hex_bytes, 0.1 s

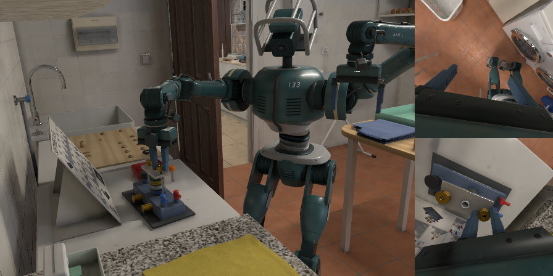R -162 408 1019, 1 100 0, 92 -1 -38, 25. L 417 254 1023, 0 100 0, -85 0 53, 110. Base. Camera 1411, -1 30 95, 100 5 0

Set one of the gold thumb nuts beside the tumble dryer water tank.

80780A74D8007FF88EDA6800800800800800800000800800800
